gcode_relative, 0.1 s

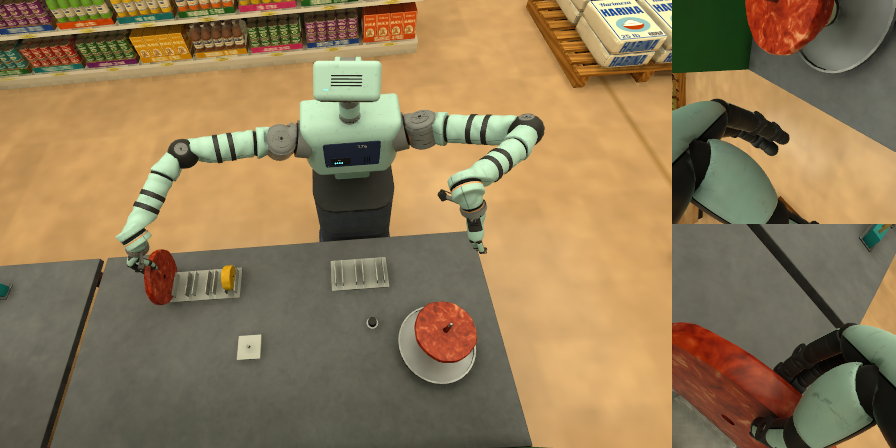R 402 -703 978, 0 26 -97, 2 -97 -26, 16, tips 13 25 104, 20 53 105, 5 53 105. L 437 343 1137, -28 53 -80, -93 6 36, 75, tips 13 4 104, 20 -83 106, 5 -83 105. Base. Camera 918 -28 2051, -51 -4 -86, 4 100 -6

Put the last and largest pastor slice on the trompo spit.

T1 G91 G1 X0.2 Y0.5 Z2.8 A0.0 B0.0 C0.0 S0.9
